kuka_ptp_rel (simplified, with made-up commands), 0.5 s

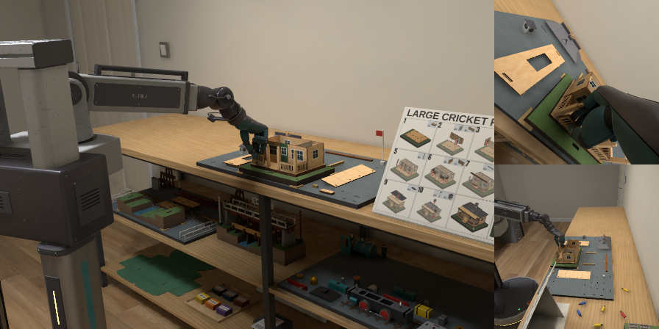R joints 30 80 15 -11 -42 -5, 559 -322 82, -10 -23 -97, 92 -40 0, 0, tips 14 39 122, 23 55 121, 6 54 123, -8 29 66, -17 31 58. Torso joints 715. Base. Camera -1060 -1054 550, 87 41 -27, 42 -91 -5

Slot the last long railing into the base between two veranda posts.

PTP_REL {A1 -0.36, A2 0.01, A3 6.2, A4 -0.71, A5 -0.11, A6 1.07}
GRIP(0.0)
